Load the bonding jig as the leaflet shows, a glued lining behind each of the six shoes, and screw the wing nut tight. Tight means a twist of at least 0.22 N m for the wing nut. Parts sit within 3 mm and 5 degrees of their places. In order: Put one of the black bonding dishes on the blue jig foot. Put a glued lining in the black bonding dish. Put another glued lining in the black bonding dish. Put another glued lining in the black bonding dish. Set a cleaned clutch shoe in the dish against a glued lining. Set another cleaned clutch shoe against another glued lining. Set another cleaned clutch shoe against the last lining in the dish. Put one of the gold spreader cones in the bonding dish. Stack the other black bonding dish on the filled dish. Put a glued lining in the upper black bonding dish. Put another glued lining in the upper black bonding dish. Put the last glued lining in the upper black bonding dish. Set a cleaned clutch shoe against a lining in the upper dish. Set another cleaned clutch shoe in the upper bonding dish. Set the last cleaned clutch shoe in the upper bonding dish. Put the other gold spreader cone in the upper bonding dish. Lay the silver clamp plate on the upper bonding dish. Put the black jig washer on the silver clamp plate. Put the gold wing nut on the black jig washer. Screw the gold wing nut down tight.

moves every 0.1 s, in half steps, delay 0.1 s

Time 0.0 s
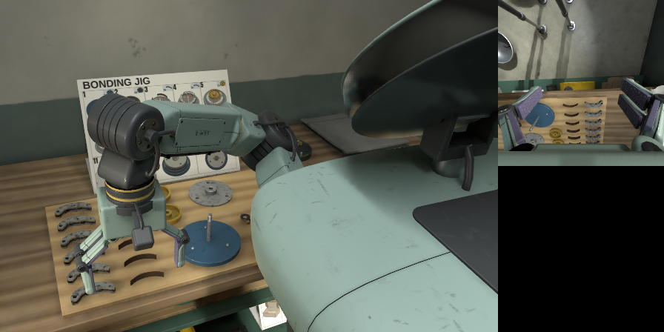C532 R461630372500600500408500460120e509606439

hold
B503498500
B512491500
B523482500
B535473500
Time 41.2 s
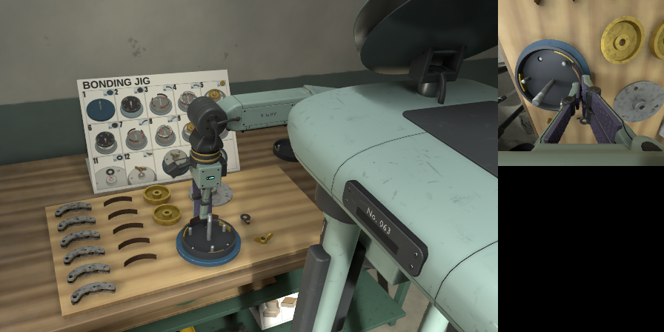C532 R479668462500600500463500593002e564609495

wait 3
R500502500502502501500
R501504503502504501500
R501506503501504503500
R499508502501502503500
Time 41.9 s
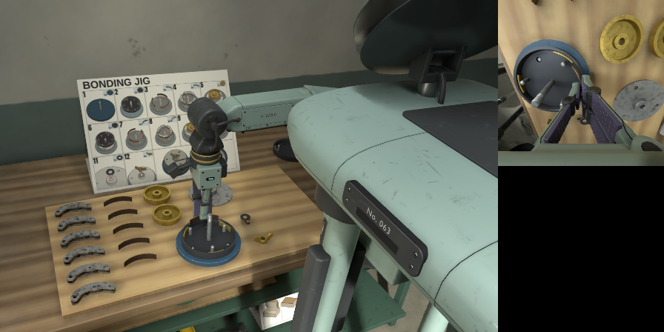C532 R479668462499600501465499594002e564609494

R500510500
R500510500
R502508501
R502506501
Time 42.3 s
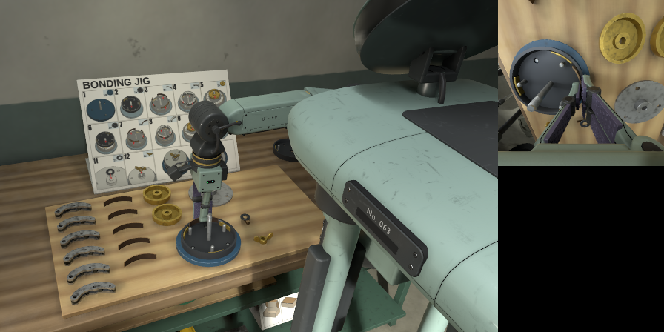C532 R479670463498600501466498594002e564610495

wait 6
R499504502
hold
hold
R499506504
hold
hold
hold
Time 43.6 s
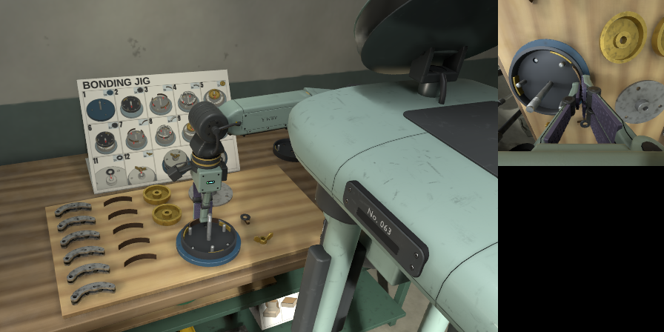C532 R479670463499600501466498594002e564610495

R499506502500500500514
R499506502502500501503
R499506502502500501507
R499504502
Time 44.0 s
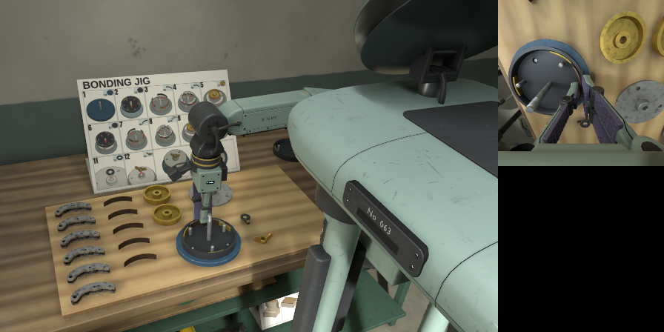C532 R479670463499600502466498594007e564609495

R497504501
hold
hold
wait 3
R500500500
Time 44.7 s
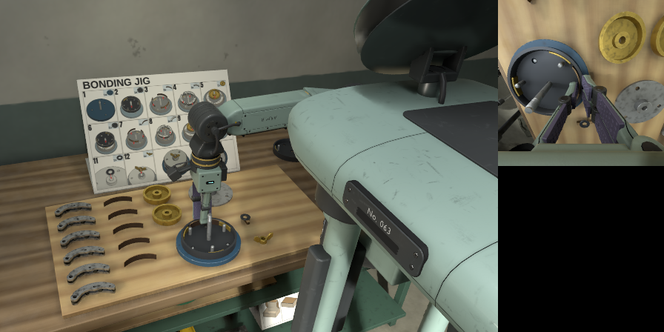C532 R479670463499600502466498594012e564609495

R500494500499500502504
R500484500
R498476499500498500500
R483476489
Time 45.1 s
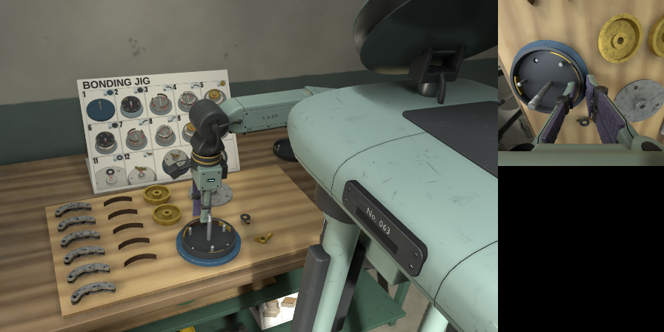C532 R479668463498600502466498594017e564608494

R461484479498496499500
R443492469499494497500e427496506
R437498463499492497500
R438502455498492499503
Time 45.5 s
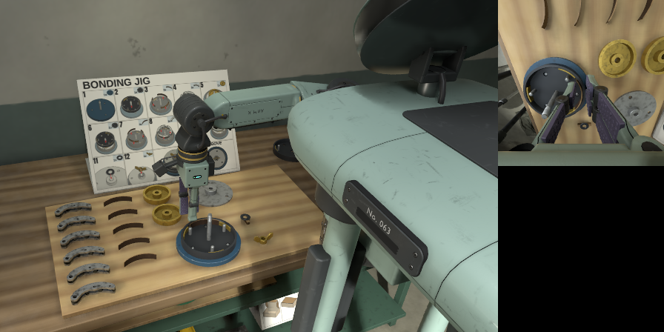C532 R469665457500600501462499592017e551607495

R440504449498494499500
R445506442500494500500
R448508435500494500495
R451510434499496502500
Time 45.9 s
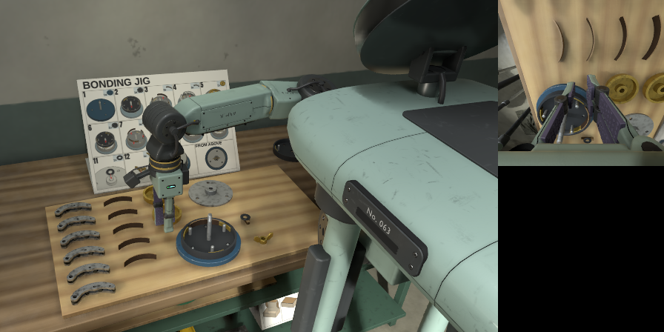C532 R457667445501600500458500591020e534606493

R454512437499496502500
R460518453
R466526465
R477528481
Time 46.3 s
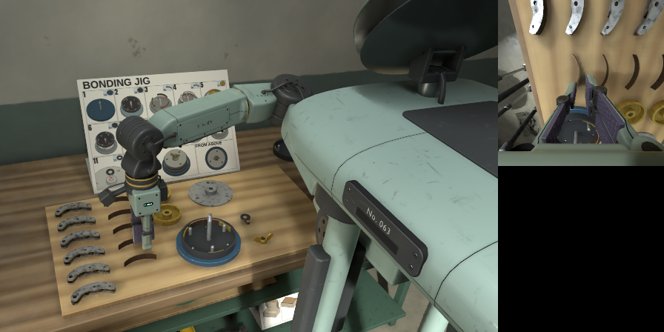C532 R449670435500600500456500590015e520606489

R489526489499498502500
R499522497
R500518500
R499512502
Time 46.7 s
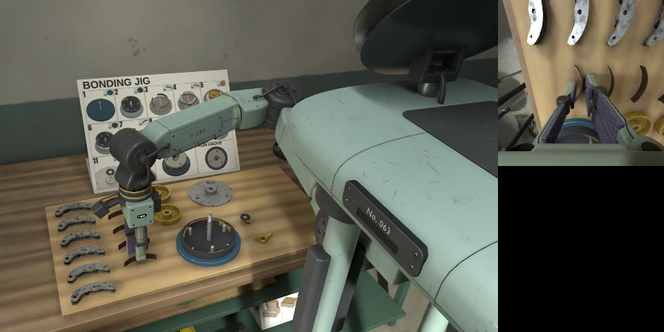C532 R447675433500600500455500589015e519608489

R500506500
hold
hold
hold
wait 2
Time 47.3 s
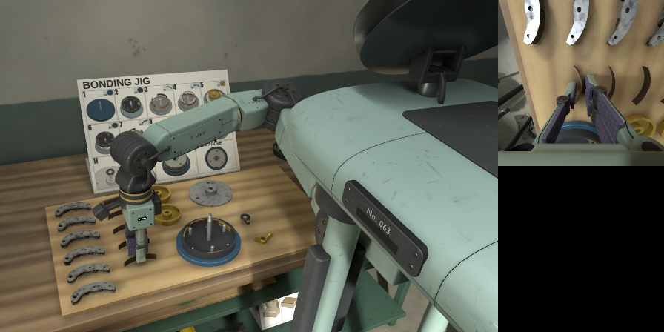C532 R447676433500600500455500589015e519609489

R500500500500500500494
hold
hold
hold
R500500500500500500492
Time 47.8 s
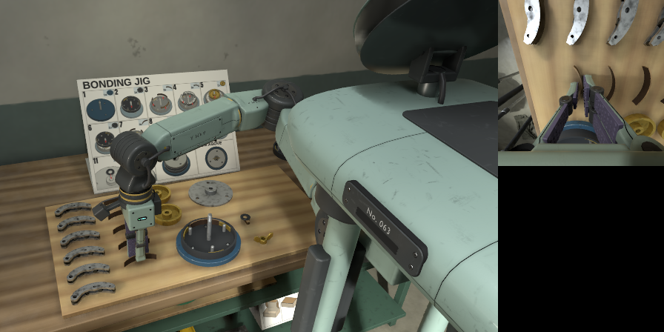C532 R447676433500600500455500589008e519609489

hold
hold
hold
hold
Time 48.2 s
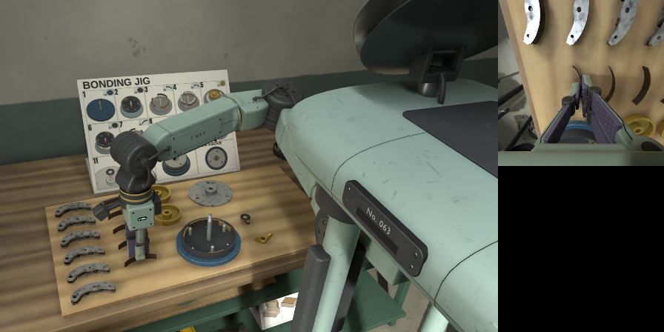C532 R447676433500600500455500589002e519609489

hold
hold
hold
hold
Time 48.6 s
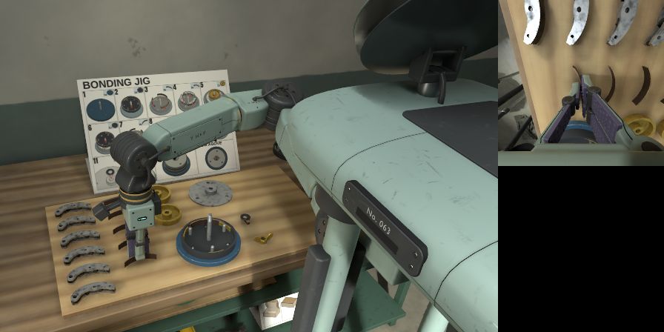C532 R447676433500600500455500589002e519609489

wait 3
R500496500
R500492500
R499484502
R499478502
R504474501501492498500
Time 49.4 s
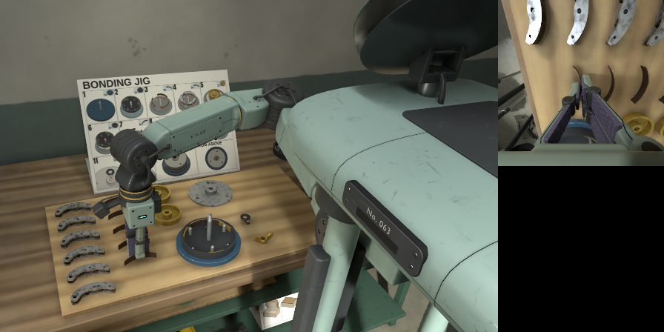C532 R447674434500600500455500589002e519608489

R510472502501484498500
R516474504500474500500
R519478507500466500500
R521480508500462500500
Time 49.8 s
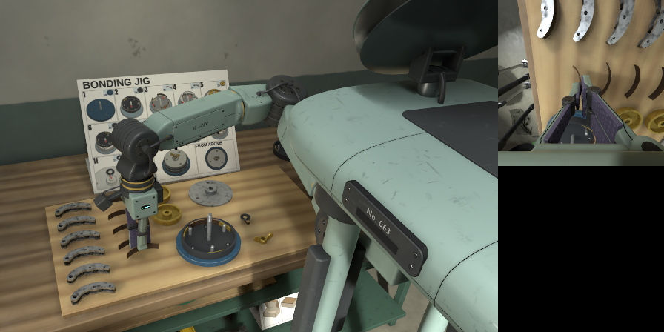C532 R449668434500600500443500582002e522606490

R521484508500462500500
R518490505500462500500
R516496504501462498500
R514500503501462498500
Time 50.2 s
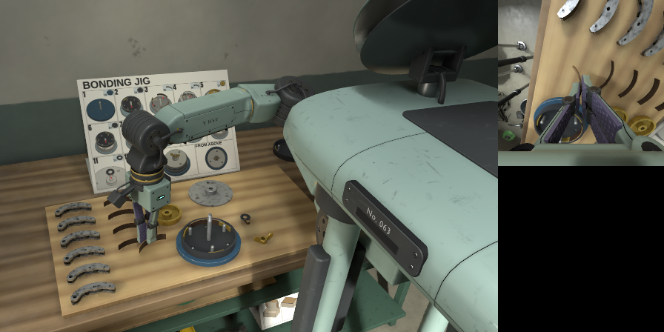C532 R453665436499600500423499564002e525608491

R515502501500462500500
R516500502500462500500
R516500502500462500500
R516500502501462498500
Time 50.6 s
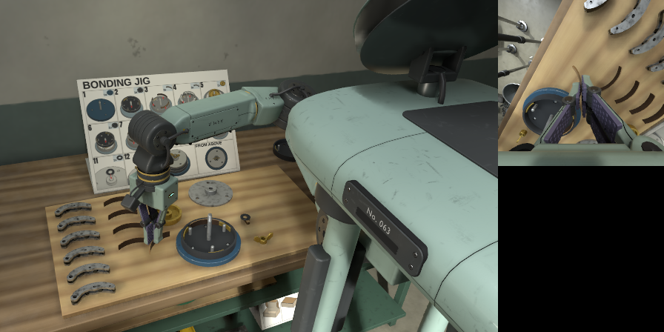C532 R457665436499600500408499540002e528610493

R516500502501462498500
R516500502500462500500
R516500504500462500500
R514500503500462500500
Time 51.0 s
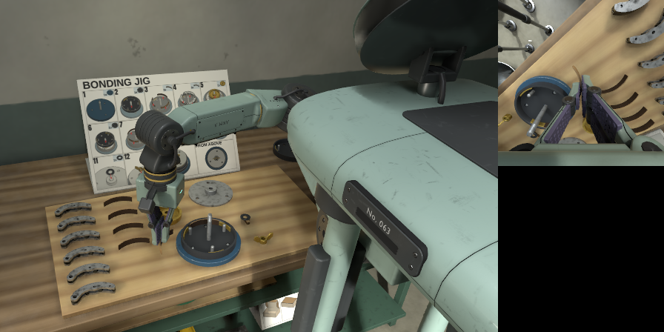C532 R460665437500600500401499513002e530613494

R515500501500462500500
R515500501501462498500e506520507
R516498502501464498500
R516498502500462500500
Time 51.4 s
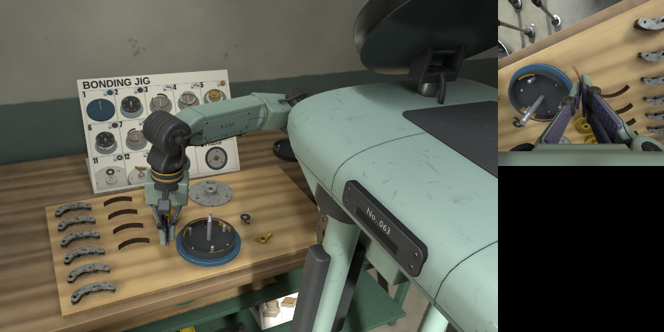C532 R463665437500600500401500489002e531615495

R516500502500462500500
R516500502500462500500
R516500502501462498500
R519498501501462498500e518494503
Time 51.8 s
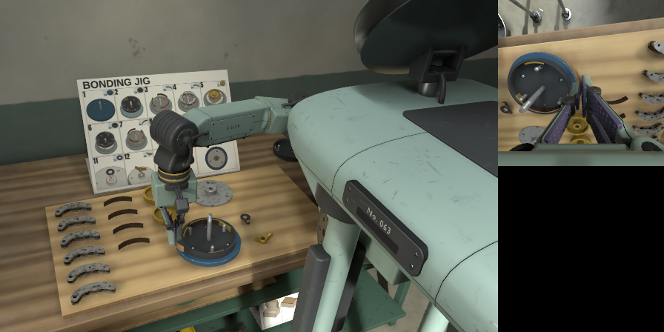C532 R467665437499600501408500460002e534619496

R523500502498462499500e528480500
R525500503498462499500
R525500503500462500500
R523502502500464500500
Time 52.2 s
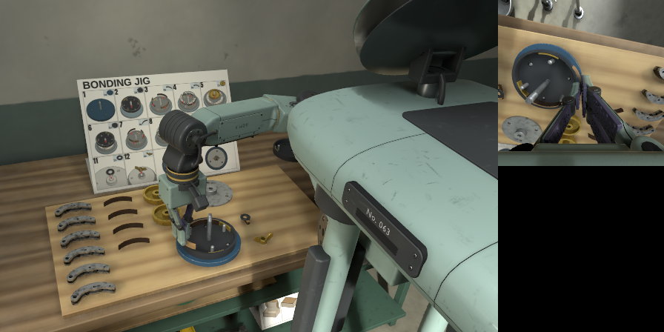C532 R471665438500600500423500436002e539618497

R520504503501466498500
R512510502501478498500
R506512502
R502512501500500500500
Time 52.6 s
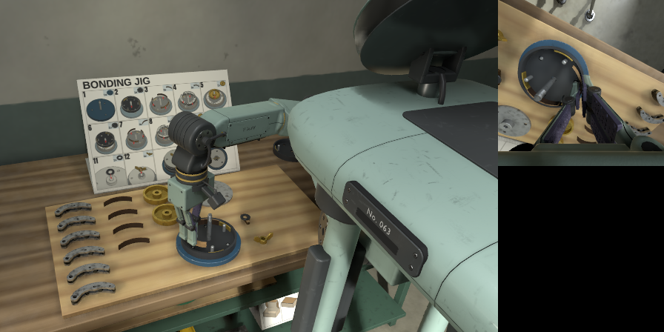C532 R475666438500600500437500422002e541620497

hold
R500504500
hold
hold
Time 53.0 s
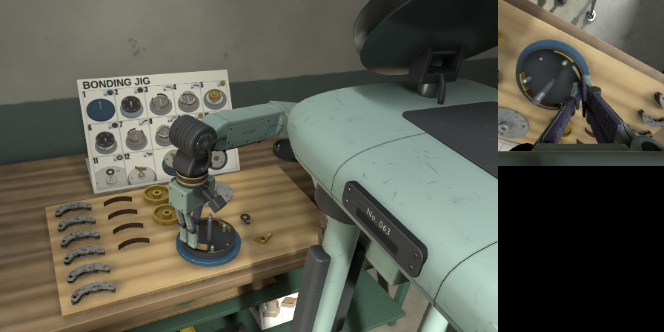C532 R475668439500600500437500423002e542621497

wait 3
R500502500
R500504500
R500508500502500501500
R501510498
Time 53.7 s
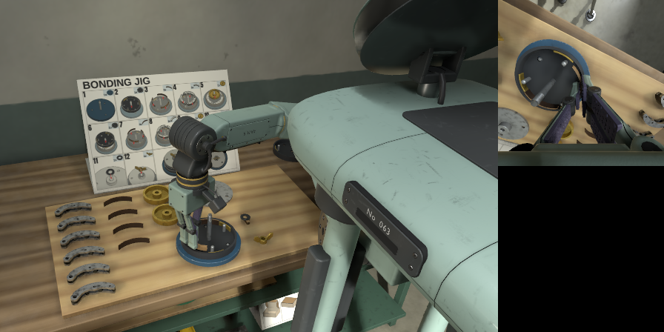C532 R475668439500600501437501423002e542621497

R501510498
R501508498
R500508500
R500506500
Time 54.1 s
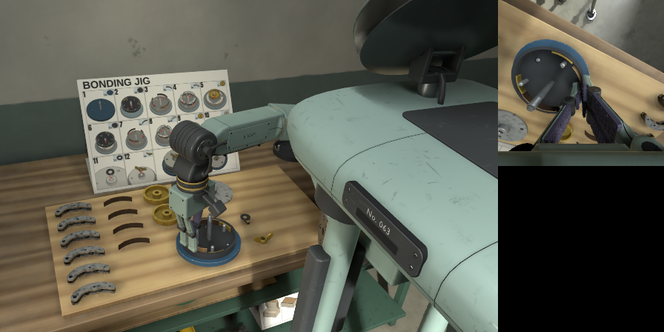C532 R475670438500600501437501423002e541622497

R501504498
R501504498
hold
hold
hold
hold
R500504500
R500506500
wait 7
R500504500
R500502500
R500500500
hold
hold
hold
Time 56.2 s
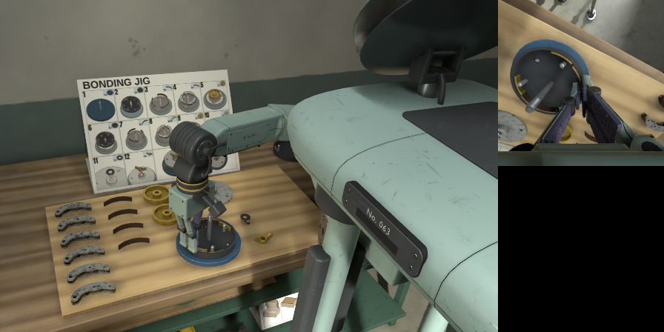C532 R475670438500600501437501423002e541622497

R500500500
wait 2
R500500500500500500514
hold
R500500500500500500509
R500500500
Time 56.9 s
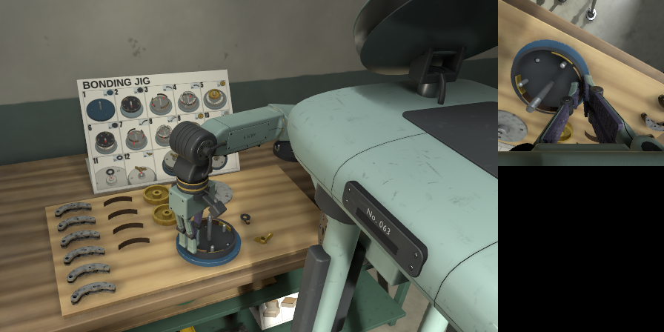C532 R475670438500600501437501423014e541622497

R500498500
hold
hold
hold
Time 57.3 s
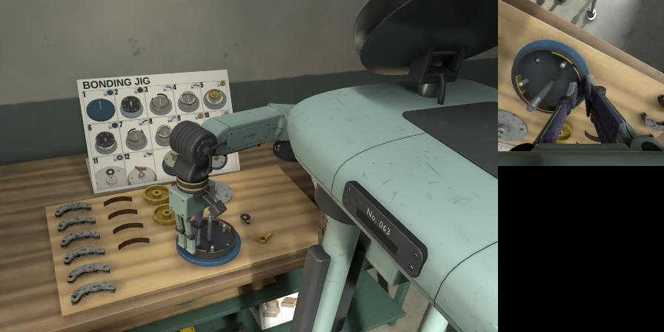C532 R475670438500600501437501423013e541622497

R498496499
R498492499500500500505
R498484499
R498478499
R492478499500510500500
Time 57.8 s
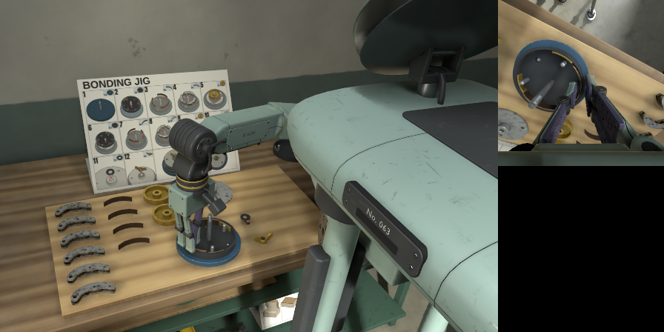C532 R475668438500600501437501423017e541621497

R485486499500522500497
R480494501500532500500
R478500500498536499500
R478500500498538499500
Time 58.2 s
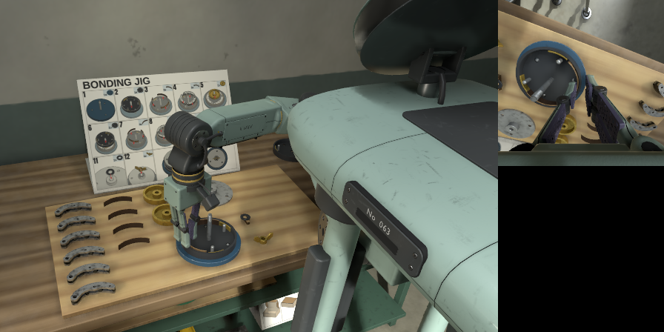C532 R472665438500600501425501434015e538617496

R478500500499538502500
R478498500499538502500
R479500498500538500500
R479500498500540500500
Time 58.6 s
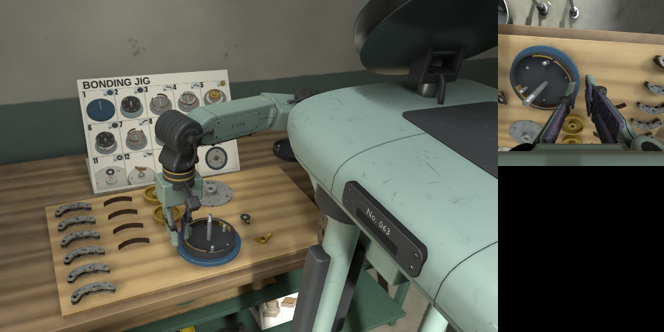C532 R468665438500600500411500454015e536615496

R478502500499540502500
R480502503499538502500
R478502507500538500500
R479502509500538500500
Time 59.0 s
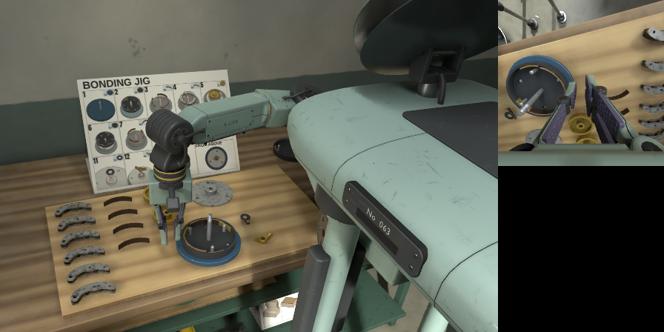C532 R463665438500600500401500485015e533611494

R479502509500540500500
R479504509502540501500
R479504509502538501500
R479504509499538502500
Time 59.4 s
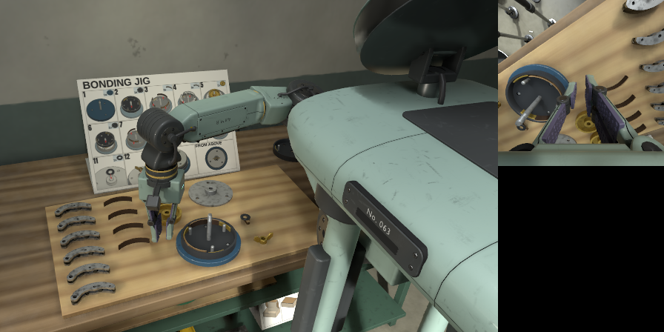C532 R458666440500600501401500513015e531608493

R479504509499540502500
R477504508500538500500
R477504508500538500500
R479502509500538500500
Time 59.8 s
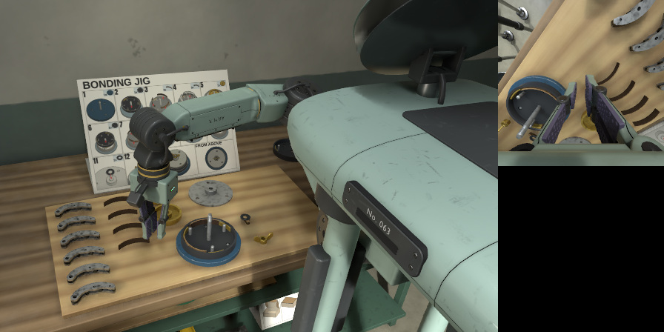C532 R454667442500600500408500540015e529607492

R479502511500540500500
R479502511500538500500
R479504511501538503500
R479504509501538503500
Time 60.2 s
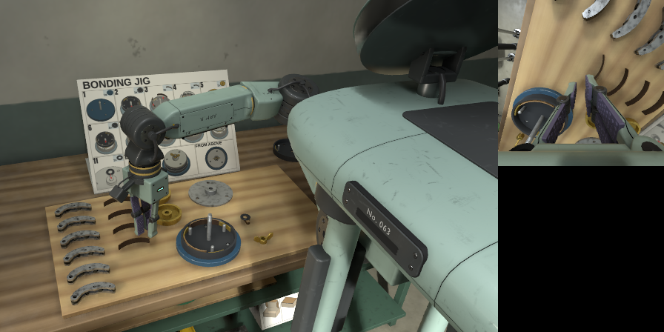C532 R449667444500600500423500564015e526605491

R479504509500540500500
R479504509500540500500
R479506509500536500500
R479514505500530500500
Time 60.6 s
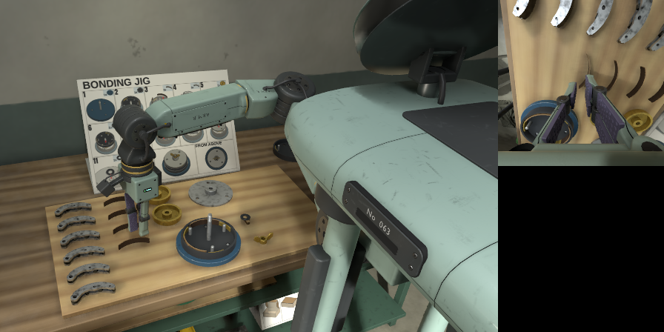C532 R445668446500600500441500581015e524604490

R480522501500522500500
R484526498
R490526498
R494522498
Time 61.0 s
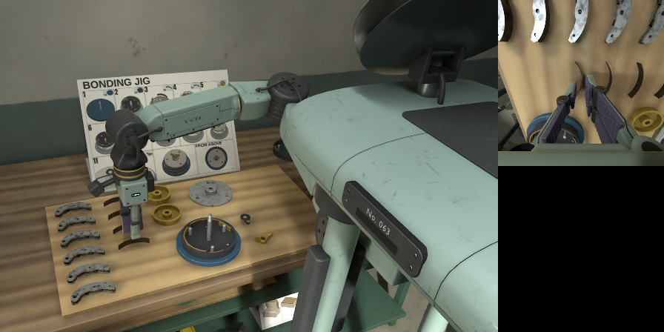C532 R441673446500600500455500589015e520605489

R499516502
R502510501
R502506501
hold
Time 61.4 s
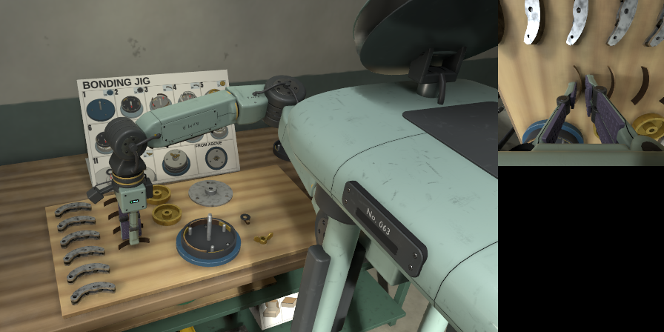C532 R441676446500600500455500589015e520606489

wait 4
R500500500500500500495
hold
hold
R500498500500500500504
hold
hold
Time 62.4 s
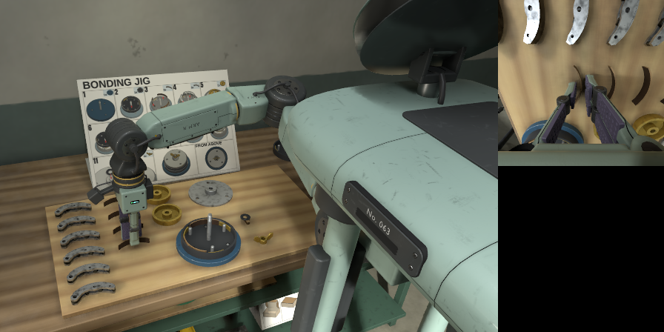C532 R441676446500600500455500589013e520606489

hold
hold
R500500500500500500491
hold
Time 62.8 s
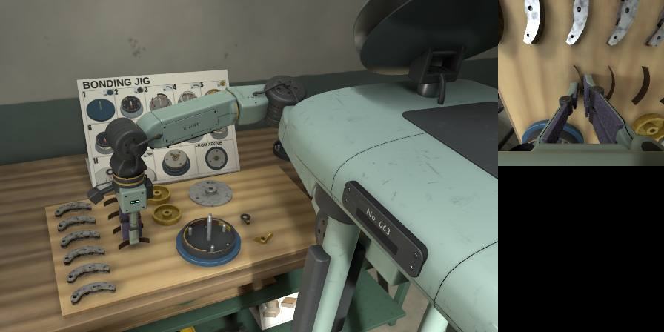C532 R441676446500600500455500589005e520606489

hold
hold
hold
hold
